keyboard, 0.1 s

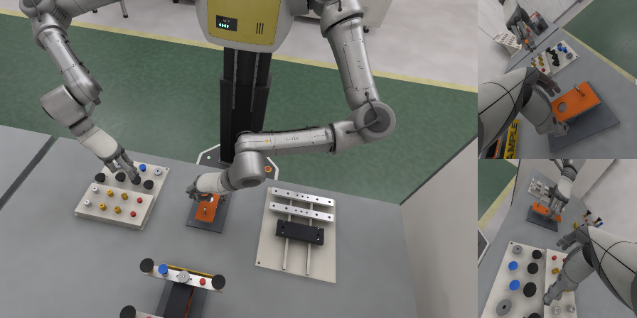R -333 728 504, 0 100 0, 83 0 -55, 104, tips 9 -10 133, 26 112 135, 6 113 135, -11 43 72. L -50 791 435, -3 100 -1, 99 2 -16, 69, tips 12 -8 134, 26 -93 135, 7 -93 135, -11 -43 70. Base. Camera 860, 4 80 60, 100 -5 0

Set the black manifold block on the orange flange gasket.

L> d11 r5 s3 q3 x1
